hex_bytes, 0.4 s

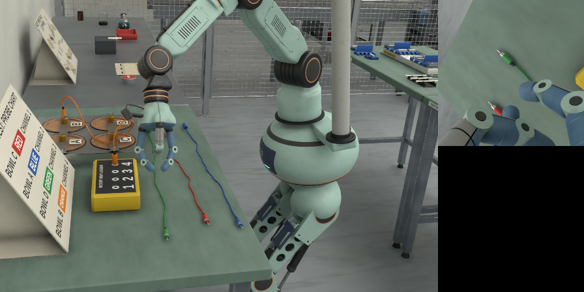R -119 546 1150, 9 85 -51, -25 52 82, 26, tips 0 28 103, 15 8 146, -15 8 146. Base. Camera 689, 2 39 92, 100 -5 0

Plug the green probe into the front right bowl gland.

799807A41AC97FE8F8D11800800800800800800800800800800800800
